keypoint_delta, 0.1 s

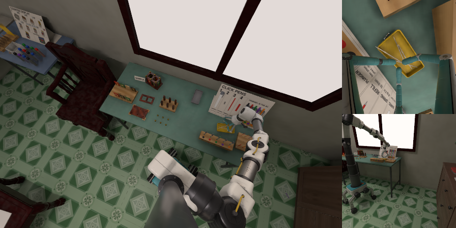R 487 1258 370, -16 99 -4, -96 -16 -24, 18, tips 0 -16 167, 14 8 168, -13 7 167. Base. Head 39 69. Camera 2039, 0 93 36, 100 0 0

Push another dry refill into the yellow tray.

R504499504506500500519504489t500502500i498499500m501500500 B500500500
